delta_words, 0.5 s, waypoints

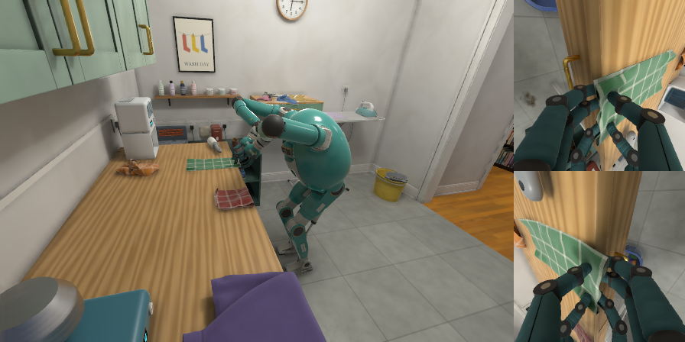R -104 551 1263, -56 76 -33, 71 64 28, 7, tips 0 -20 145, 12 7 147, -12 1 145. L -84 551 1184, -65 76 2, -76 -64 -10, 9, tips 0 20 146, 12 -8 147, -12 -3 147. Base. Camera 1433, 1 44 90, 100 -3 0

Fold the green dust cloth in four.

R up 2 near 1 tipaway 0 close 7t500506499i500493498m500499499 L left 1 up 1 close 9t500492497i500505498m500503498 B499500500
